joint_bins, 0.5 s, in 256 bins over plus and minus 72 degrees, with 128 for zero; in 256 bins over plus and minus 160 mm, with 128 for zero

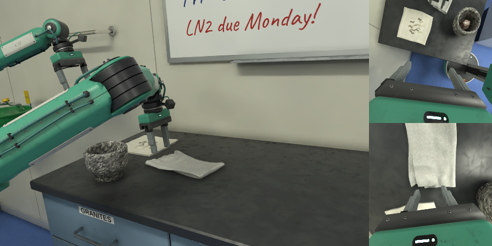R joints -56 140 53 84 111 -86 -52, 655 -339 894, -2 -13 -99, -100 7 1, 57. L joints 118 15 -86 69 -60 93 -25, 619 -18 1106, 2 -31 -95, -100 -8 0, 100. Torso joints 428. Camera -113 -935 1228, 81 52 -26, 52 -85 -8

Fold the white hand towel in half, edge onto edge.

131 138 123 128 120 112 145 230 128 128 128 128 128 128 128 232 128
